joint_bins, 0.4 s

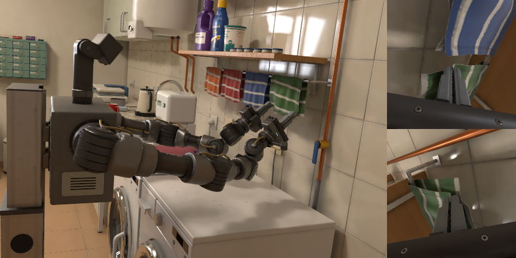R joints 76 -4 -83 40 57 -16 -37, 827 -29 1194, 76 7 65, 64 6 -76, 2. L joints 77 13 -84 57 56 -21 -38, 827 148 1209, 77 -3 64, -64 2 77, 2. Torso joints 637. Base. Camera -50 -1242 1375, 36 92 -18, 93 -35 8

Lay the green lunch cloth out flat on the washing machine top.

128 131 128 136 128 123 125 11 128 131 127 135 128 124 125 1 128 128 128 128
